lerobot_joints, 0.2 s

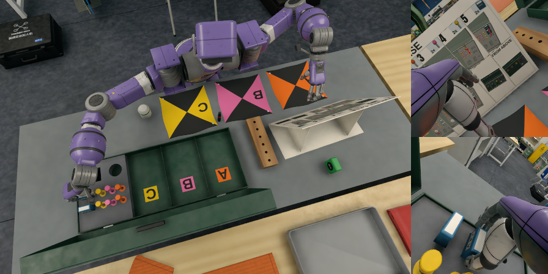R joints 134 81 -90 70 52 -91 81, 453 -688 72, 1 0 -100, -8 -100 0, 54, tips 15 12 124, 24 81 126, 6 81 125, -10 41 61. L joints 122 118 -58 134 105 -71 10, 338 378 151, 0 0 -100, -98 17 0, 96, tips 15 12 123, 21 -106 124, 4 -106 125, -13 -107 122. Torso joints 255. Base. Camera 749 -231 1022, -36 11 -93, 33 94 -2
{"right_j1.pos": 134.2, "right_j2.pos": 81.2, "right_j3.pos": -90.2, "right_j4.pos": 69.7, "right_j5.pos": 51.9, "right_j6.pos": -91.3, "right_j7.pos": 80.6, "right_grip.pos": 56, "right_thumb_x.pos": 15.3, "right_thumb_y.pos": 11.8, "right_thumb_z.pos": 124.3, "right_index_x.pos": 23.7, "right_index_y.pos": 80.6, "right_index_z.pos": 125.7, "right_middle_x.pos": 6.1, "right_middle_y.pos": 80.8, "right_middle_z.pos": 125.0, "right_ring_x.pos": -9.8, "right_ring_y.pos": 40.7, "right_ring_z.pos": 60.9, "left_j1.pos": 121.9, "left_j2.pos": 117.8, "left_j3.pos": -58.2, "left_j4.pos": 134.0, "left_j5.pos": 105.1, "left_j6.pos": -71.1, "left_j7.pos": 10.3, "left_grip.pos": 100, "left_thumb_x.pos": 15.1, "left_thumb_y.pos": 12.0, "left_thumb_z.pos": 123.1, "left_index_x.pos": 21.1, "left_index_y.pos": -105.7, "left_index_z.pos": 124.2, "left_middle_x.pos": 4.0, "left_middle_y.pos": -106.2, "left_middle_z.pos": 125.3, "left_ring_x.pos": -12.5, "left_ring_y.pos": -106.9, "left_ring_z.pos": 121.5, "t1.pos": 254.6, "forward.pos": 0.0, "left.pos": 0.0, "turn_left.pos": 0.0}

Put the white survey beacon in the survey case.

{"right_j1.pos": 134.2, "right_j2.pos": 81.2, "right_j3.pos": -90.2, "right_j4.pos": 69.7, "right_j5.pos": 51.9, "right_j6.pos": -91.3, "right_j7.pos": 80.6, "right_grip.pos": 57, "right_thumb_x.pos": 15.3, "right_thumb_y.pos": 11.9, "right_thumb_z.pos": 124.4, "right_index_x.pos": 23.6, "right_index_y.pos": 80.8, "right_index_z.pos": 125.7, "right_middle_x.pos": 6.0, "right_middle_y.pos": 81.1, "right_middle_z.pos": 125.0, "right_ring_x.pos": -9.8, "right_ring_y.pos": 40.7, "right_ring_z.pos": 65.9, "left_j1.pos": 121.9, "left_j2.pos": 117.8, "left_j3.pos": -58.2, "left_j4.pos": 134.0, "left_j5.pos": 105.1, "left_j6.pos": -71.1, "left_j7.pos": 10.3, "left_grip.pos": 100, "left_thumb_x.pos": 15.1, "left_thumb_y.pos": 12.0, "left_thumb_z.pos": 123.1, "left_index_x.pos": 21.1, "left_index_y.pos": -105.7, "left_index_z.pos": 124.2, "left_middle_x.pos": 4.0, "left_middle_y.pos": -106.2, "left_middle_z.pos": 125.3, "left_ring_x.pos": -12.5, "left_ring_y.pos": -106.9, "left_ring_z.pos": 121.5, "t1.pos": 254.5, "forward.pos": 0.0, "left.pos": 0.0, "turn_left.pos": 0.0}
